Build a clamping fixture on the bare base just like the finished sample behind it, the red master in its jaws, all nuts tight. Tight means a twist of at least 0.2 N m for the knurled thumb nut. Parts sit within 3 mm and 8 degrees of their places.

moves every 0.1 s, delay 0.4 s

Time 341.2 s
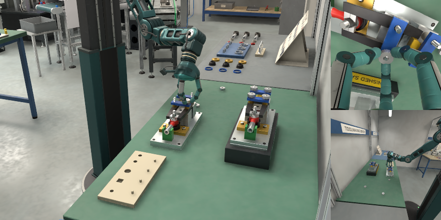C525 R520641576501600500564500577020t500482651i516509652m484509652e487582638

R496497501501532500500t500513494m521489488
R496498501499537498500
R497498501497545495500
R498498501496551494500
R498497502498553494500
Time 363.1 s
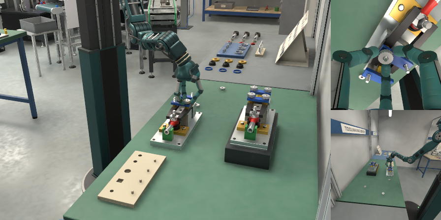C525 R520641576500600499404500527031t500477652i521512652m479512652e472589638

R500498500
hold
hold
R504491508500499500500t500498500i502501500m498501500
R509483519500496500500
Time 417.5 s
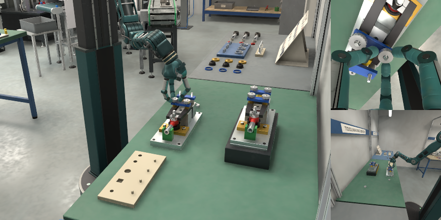C525 R508640581500600500405500531027t500477651i518510651m481511651e462590645

R500500500i504502502
R501499501
R504492508500499500500t500499500i502501500
R509485517499496499500
R518487531492492494500
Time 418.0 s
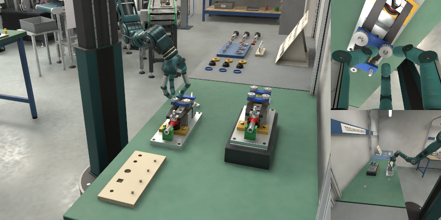C525 R508637580500600499405500531033t500475652i521512652m479512652e463590645

R524495544484489489500
R521500543478485485500
R516501533476481485500
R510502522478476491500
R506502513481470499500
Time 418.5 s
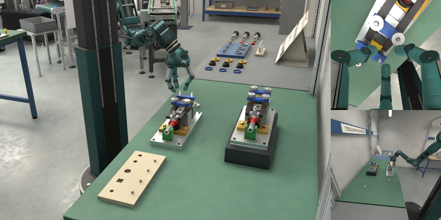C525 R515632592509599488403512520035t500474652i523513652m478513652e460596657

R505502508482467504500
R505503507482467506500
R505502508481468508500
R504500508480468509500
R504500508479468510500
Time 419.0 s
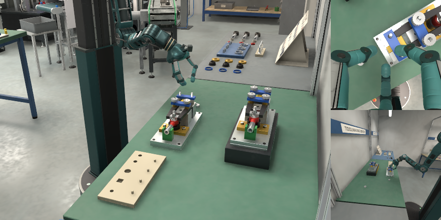C525 R521632604534586463409521465035t500474652i523513652m478513652e451602673

R504501507479469510500
R504501506480470512500
R503501506481471514500
R504500506481471515500
R504500506480471515500
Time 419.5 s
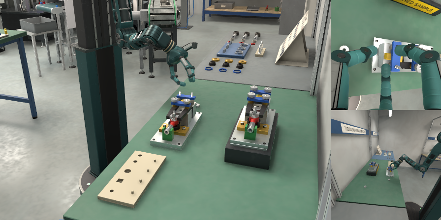C525 R524633608546577455445484418035t500474652i523513652m478513652e452602672

R504500506480471516500
R503501507481471517500
R504501506481472517500
R504501505481472517500
R504501506481472517500
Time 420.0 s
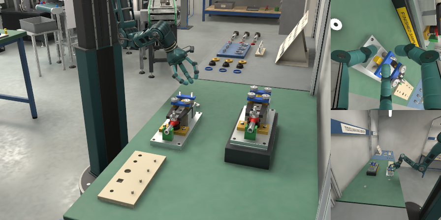C525 R526633611551572454503444417035t500474652i523513652m478513652e456601671

R503502506481472518500
R503503506481472517500
R504503506481471517500
R503503506481471518500
R503503505481472517500
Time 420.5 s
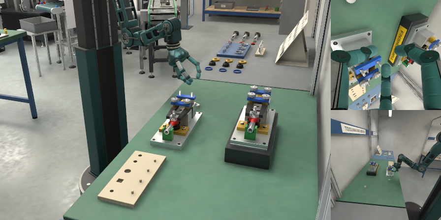C525 R528634614553572455559431458035t500474652i523513652m478513652e459600673

R504504505482472517500
R504504505483471518500
R503504505483471519500
R503505505484471519500
R503505505486470519500
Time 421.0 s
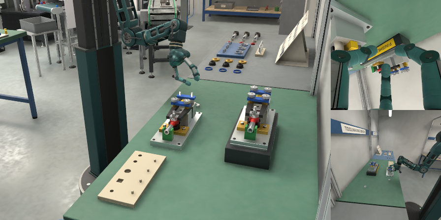C525 R530636617553574458585451521035t500474652i523513652m478513652e459601677

R503506505487469519500
R503506505489469519500
R503506504490469520500
R503507504492469520500
R503509504495469520500
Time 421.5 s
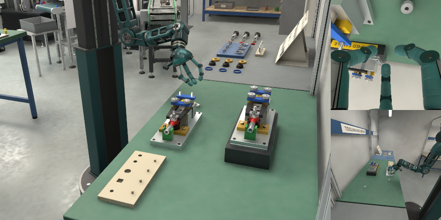C525 R531639620547581465566494575035t500474652i523513652m478513652e456602680

R504512504500470520500
R505516504504474521500
R506527504511483523500
R506537504516493525500
R505537503512498518500
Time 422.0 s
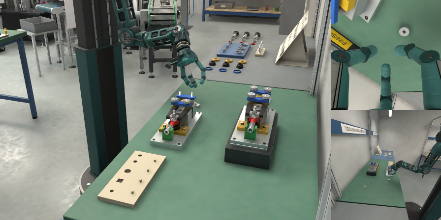C525 R533644623531593479510519598035t500474652i523513652m478513652e457602680

R502533502506499508500
R499521502
R498507501
hold
hold
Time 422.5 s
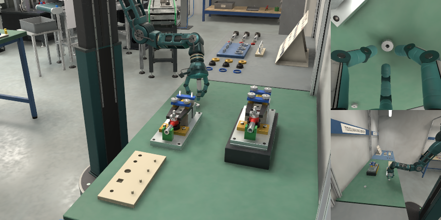C525 R534662625499600501490499600035t500474652i523513652m478513652e474596671

hold
hold
R501500499
R501500499
hold
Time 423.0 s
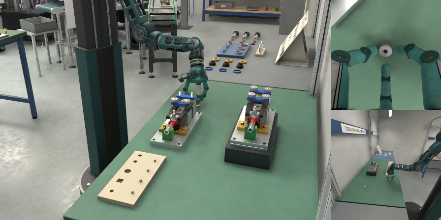C525 R534663626500600501490499600035t500474652i523513652m478513652e474596671

hold
R500506500499500500500
R499512501
R499513501
R500511501
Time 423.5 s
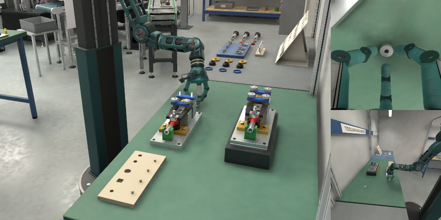C525 R534663625500600501491499600035t500474652i523513652m478513652e474596671

R500507500
hold
hold
hold
hold
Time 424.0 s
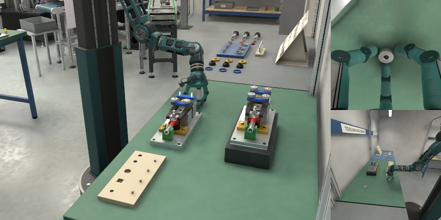C525 R534669626500600500490500600035t500474652i523513652m478513652e475595671

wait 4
Rt500504500i497498500m504498500
hold
Rt500504500i497498500
Rt500504500i496498500m504498500
Rt500504500m504498500
Rt500504500i496498500
Rt500503499i496498498m504498498
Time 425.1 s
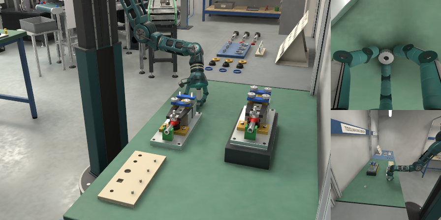C525 R534669626500600500490500600028t500478652i520512652m481511652e475596671

Rt500511495i486492493m514492492
Rt500518490i477487486m523487485
Rt500515492i481489489m519489489
Rt500513493i483490490m518490490
hold
hold
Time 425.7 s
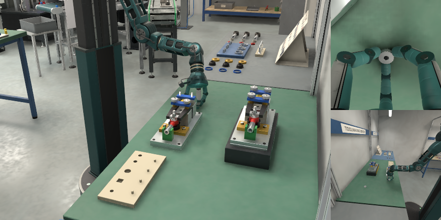C525 R534669626500600500490500600022t500481652i517510652m484509652e475596671

R500487500
R500473500
R499460498
R498451496t500515493i481489489m520489489
R497447491500494500500t500517491i478488486m522487486
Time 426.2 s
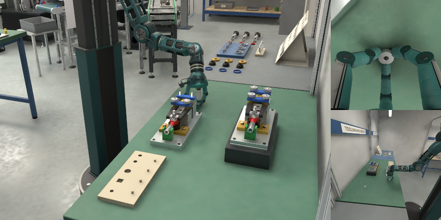C525 R534669626500600500491500600021t500482651i517510651m484509651e474596671

R497449486500487500500t500519490i476486484m524486484
R495455478500483500500
R493462470500482501500
R490474460500482501500
R489486452500484500500
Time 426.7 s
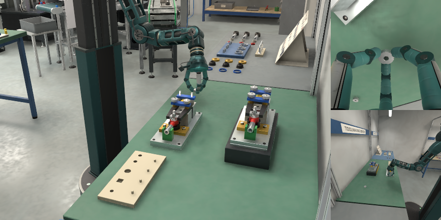C525 R533645623501600499484501599020t500482651i516510651m484509651e472596670

R488498451500488500500
R489506455500492500500
R493513472
R497515489
R499510499
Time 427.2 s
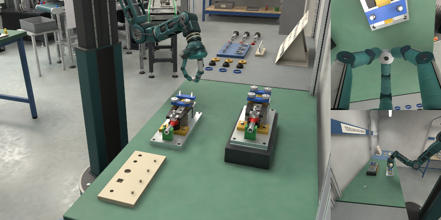C525 R529630603500600499455501589020t500482651i516509651m484509651e473592658

R500503502t500517491i479488487m521487487
Rt500513494i484491491m517490491
hold
hold
R500503499
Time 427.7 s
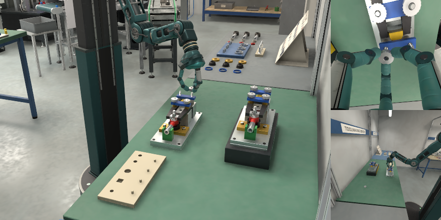C525 R526635592500600500450500587020t500482651i516509651m484509651e473591655

R501506499500500499500
R500507500
R500506500
R500504500
hold
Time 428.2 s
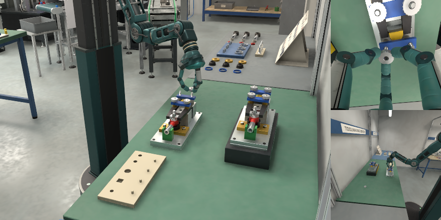C525 R526636592500600499450501587021t500482651i517510651m484509652e473591655

hold
hold
R500504500
R500507500
R500505500
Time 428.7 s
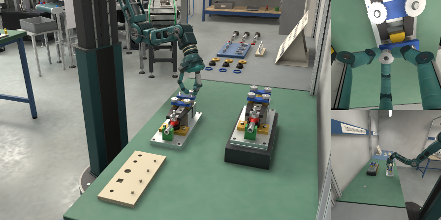C525 R527639592501600500450501587021t500482651i517510651m484509652e472592655

hold
Rt500514493i482490490m518489489
Rt500513494i483490491m517489490
R501500499500504500500m517489490
R501499497500522500500m517489490
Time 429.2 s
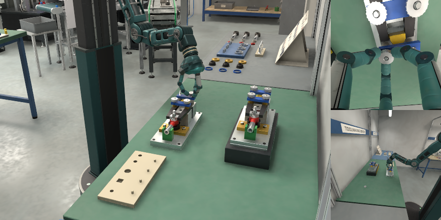C525 R526641592501600500450501587021t500482651i517510651m484509652e472592655

R501497495501541501500t500514493i482490490m518488489
R500498496500550501500t500516492i479488488m521487487
R499498497499553500500t500518491i477487486m524485485
R498498498499553500500t500518490i475486484m525485483
R497498498500553500500
R496497500500553501500
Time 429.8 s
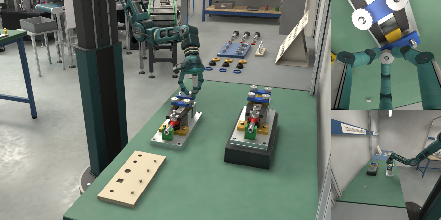C525 R527640592500600501498499600021t500482651i517510652m484509652e478589654

R495497501500553501500
R495498501500552501500
R496498501501550500500
R497498501500551498500
R498498501498552496500
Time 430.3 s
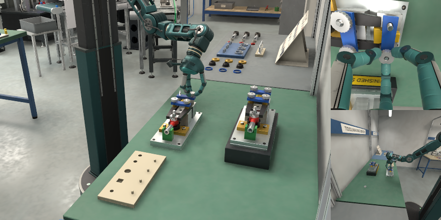C525 R526641592501600499587499548020t500483651i517510651m484509652e490576646

R498498501498553496500
R499498501500553495500
R499498501501553495500e489496486
R500498501503552496500e485505491
R500498501504552497500
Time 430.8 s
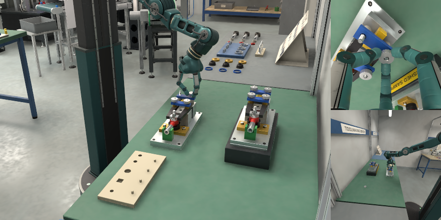C525 R526641592505600495594494466020t500483651i517510652m484509652e496558633

R501498501506553499500
R501498502506553500500
R501498503506552501500
R501498503505551500500
R501498503503550499500
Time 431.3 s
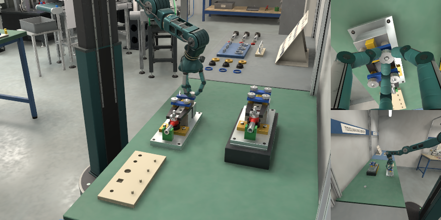C525 R526641593503600495523494403020t500483651i517510652m484509652e490558627

R501498502500550499500
R502498500500551499500t500517491i475487483
R503498499500552499500i475487483
R503498499500552499500i475487484
R503498498499552499500i475487484
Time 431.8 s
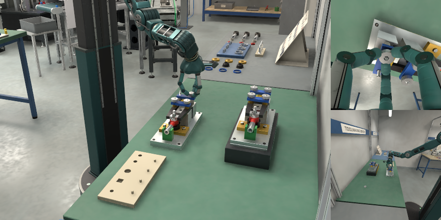C525 R526641593499600500434499425020t500483651i517510652m484509652e478576635

R503498497499552499500i475487484
R502499498499553499500i475487484
R500501499498551499500i475488484
R499501500498535499500i475488484
R500500500499514500500i475488484
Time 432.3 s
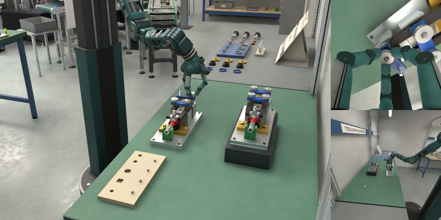C525 R527641592499600501401499513020t500483651i516509651m484509652e471589647

R500500499i475488484
Rt500514494i480491489m520489488
Rt500510496i485493492m515491492
Rt500504498i493497497m507496497
R500501499t500500499i499500500m501500500
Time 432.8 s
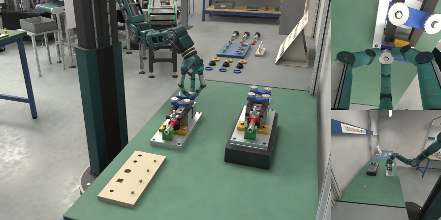C525 R527641592501600501420500560020t500482651i516509651m484509651e470592653

Rt500499500i501500500m499500500
Rt500499500i501501500m499501500
Rt500498500i502501500
Rt500497499m499501499
Rm499501499
Rt500499500
hold
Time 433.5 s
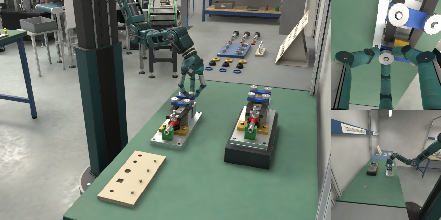C525 R526641592501600500420500559026t500480652i519511652m481511652e470592653

R500500500500499500500
R502498500500483500500t500499501i501501500m499501501
R504497499500462500500t500498501i502501500m498501501
R503497499500450500500t500498501
R500499500500448500500
R499500501500448500500t500499500
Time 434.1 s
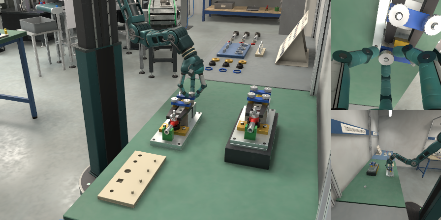C525 R527641592500600500414500551029t500477651i520511652m480512652e470591652

R499500502500448500500t500499500
R499499503500448500500
R498499503501448500500
R498499502501449500500
R499500501500450500500
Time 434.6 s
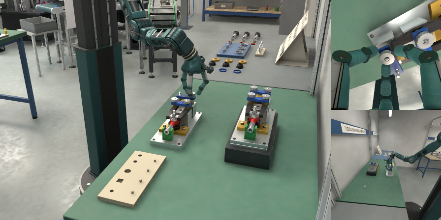C525 R527640593500600499409499459033t500475652i521512652m479512652e474583640

R500499500498450499500
R500498499497449498500
R499499499495448499500
R499498500494448500500
R499499501496448501500e516488507
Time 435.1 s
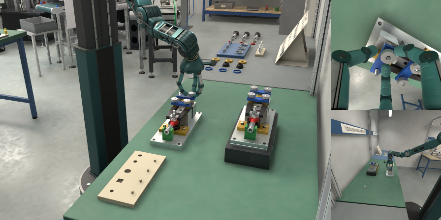C525 R526640593501600498481499402033t500475652i522512652m479512652e484566629

R499499500497449502500
R499500500498449504500e514496510
R499501500499448505500e511504512
R499501499501448505500e504519518
R499502500502448505500
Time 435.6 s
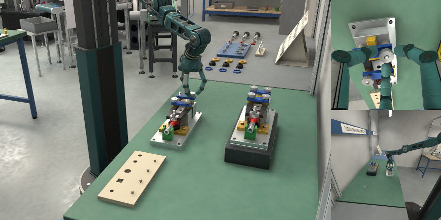C525 R526640593506600494570492430033t500475652i522512652m479512652e494555629

R499501500502449504500
R499501500500450502500
R500501500499450501500
R501501499499449500500
R502500498500448500500
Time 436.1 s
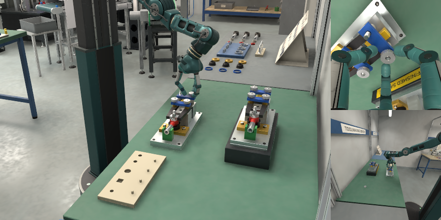C525 R525640592501600500598499519033t500475652i522512652m479512652e495566639

R502500498500448500500
R502500498500448500500
R502501499499448499500
R501501501499448499500
R500502502500449500500
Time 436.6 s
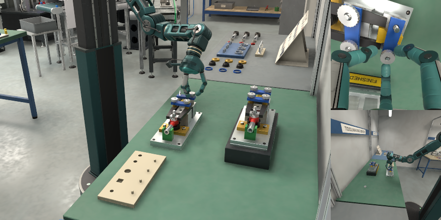C525 R526640591500600501541499591033t500475652i522512652m478512652e483584651

R499502502500462500500
R499502502500483499500
R499501502500496499500
hold
R500500500
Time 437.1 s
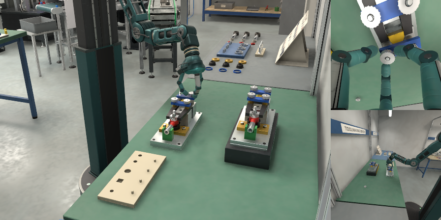C525 R527640592500600500454500589033t500475652i522512652m478512652e473591655

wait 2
Rt500505500i497498500m504498500
hold
Rt500505500i497498500m504498500
Rt500503500i497498500m503498500
Rm503498499
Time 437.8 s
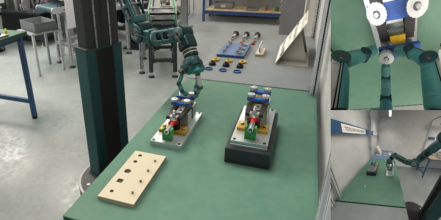C525 R526641592500600500451500587033t500475652i522512652m478512652e472592655

Rt500506498i493496497m508495496
Rt500510495i488493493m513492492
Rt500510495i487493493m514492493
R500499499500514500500
R500497496500535500500m514492493
R500497496500548500500
R500497497500551500500t500510495i487492493m515491491
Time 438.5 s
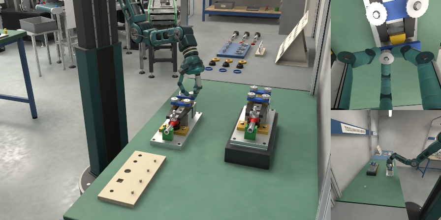C525 R526641592500600500451500587021t500482652i517510651m483510652e472592655

R499497498500552500500t500511494i484491491m517490490
R498497499499552501500t500513494i482490490m519489489
R497497500499552501500
R496496501500553500500
R496497501501552500500
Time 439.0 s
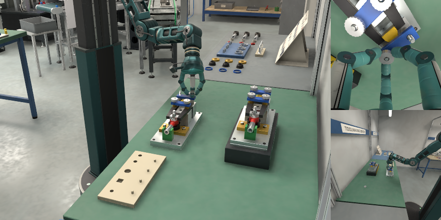C525 R526641592501600501520499598021t500483651i517510651m483510652e481586652

R496497501501549501500
R497497501500549500500
R498498501499551497500
R498498501498552495500
R499497501499552494500
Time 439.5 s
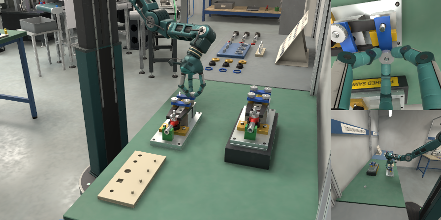C525 R526641592501600499592499539020t500483651i517510651m483510652e493570641

R499497501500553495500
R500497501502553495500
R500497501504552496500
R501498500505552497500
R501498501506552499500
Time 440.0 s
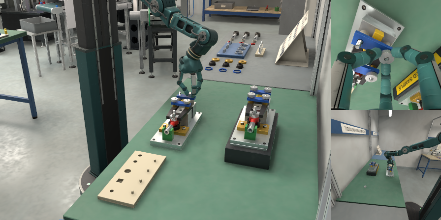C525 R526641593505600493585492448020t500483651i517510651m483510652e495557631

R501498502507553501500
R501498502506552501500
R501497503503551499500
R501497502501551498500
R501498501500551498500
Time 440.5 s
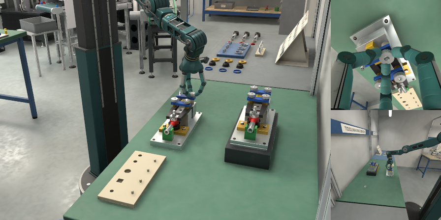C525 R526641593501600496504496400020t500483651i517510652m484509652e487560627

R502498500500552499500
R503498499500552499500t500512494i482491490m518491490
R503498498499552498500
R503497497499552498500
R502498498499552499500
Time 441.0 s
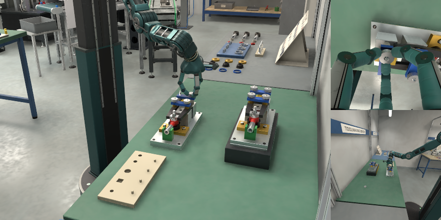C525 R527641593499600500421499439020t500483652i517510652m484509652e475580638

R500500499499552499500
R499500500498545499500
R499500500499524499500
R499500500499507500500
Ri482491489m518490489
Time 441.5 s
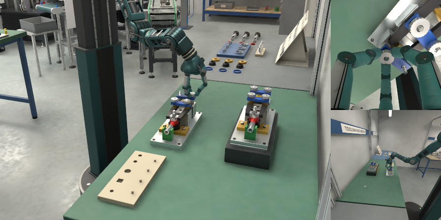C525 R527641592499600501405499532020t500483652i517510652m484510652e470590651

R500500500500500500500
Rt500508496i489494494m512494494
Rt500501499i498499499m502499499
Rt500499500i501500500m499500500
Rt500499500i501501500m499501500
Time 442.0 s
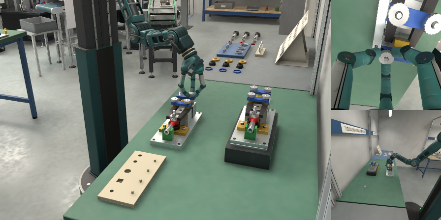C525 R527641592500600500420500560020t500482652i516510651m484509652e470592653

Rt500498500i501501500m499501500
Rt500498500i502501500m498501500
Rt500497500i503502500m497502500
Ri502501500m498501500
Rt500497500
Rm499501500
R500499500500492500500t500498500
R502498499500472500500i501501501
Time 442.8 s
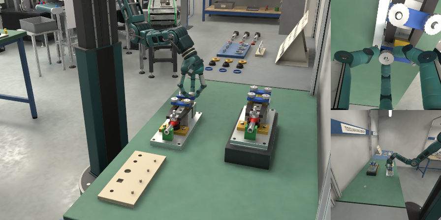C525 R527641592501600500420501560030t500477652i521512652m479512652e470592653

R503497498500455500500
R502498499500449500500
R500499501500448500500
R499499502500448500500
R499499502500448500500
R498500503500448500500
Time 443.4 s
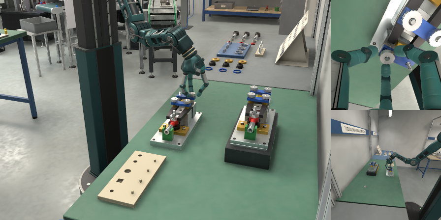C525 R527640592500600500401500517033t500475652i522513652m478513652e471588647

R498500503501448500500
R499500501501450500500
R500499500499450500500
R499499499497449499500
R499498499496448498500
